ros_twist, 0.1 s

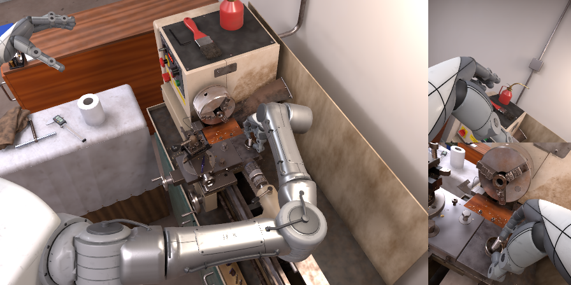R 659 -345 230, -16 13 -98, 66 75 -1, 12, tips 17 33 122, 17 74 124, 7 48 73, -11 45 65. L 487 84 642, 37 -85 -37, -91 -27 -31, 104, tips 9 10 133, 25 -112 135, 7 -113 135, -11 -113 131. Camera -83 -548 1252, 55 25 -80, 37 -93 -3

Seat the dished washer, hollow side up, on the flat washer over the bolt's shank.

right_twist: {linear: {x: 0.008, y: -0.006, z: -0.017}, angular: {x: 0.00, y: 0.00, z: 0.00}}
right_gripper: {position: 0.008}
right_thumb: {thumb_x: 0.000, thumb_y: -0.011, thumb_z: 0.000}
right_index: {index_x: 0.000, index_y: 0.000, index_z: 0.000}
right_middle: {middle_x: 0.000, middle_y: 0.000, middle_z: 0.000}
right_ring: {ring_x: 0.000, ring_y: 0.000, ring_z: 0.000}
left_twist: {linear: {x: 0.000, y: 0.000, z: 0.000}, angular: {x: 0.00, y: 0.00, z: 0.00}}
left_gripper: {position: 0.104}
left_thumb: {thumb_x: 0.000, thumb_y: 0.000, thumb_z: 0.000}
left_index: {index_x: 0.000, index_y: 0.000, index_z: 0.000}
left_middle: {middle_x: 0.000, middle_y: 0.000, middle_z: 0.000}
left_ring: {ring_x: 0.000, ring_y: 0.000, ring_z: 0.000}
